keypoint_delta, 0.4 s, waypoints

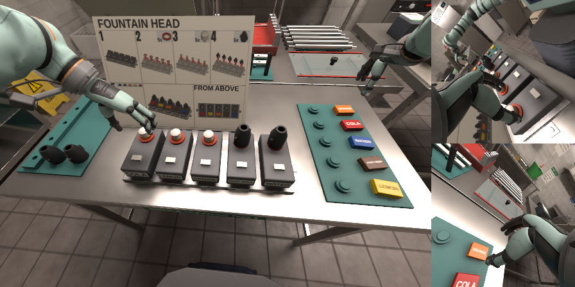R 416 289 418, 0 100 0, 35 0 94, 59, tips 13 3 105, 18 75 105, 4 75 105. L -195 280 254, 1 100 0, -100 1 10, 64, tips 13 -1 105, 18 -78 106, 3 -77 106. Base. Head 5 37. Camera 405, -2 80 59, 100 3 0

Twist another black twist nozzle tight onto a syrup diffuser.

R500500500498500496502500504t500500500i500500500m500500500 L390507498501500462500500538t500500500i500500500m500500500 B500500500
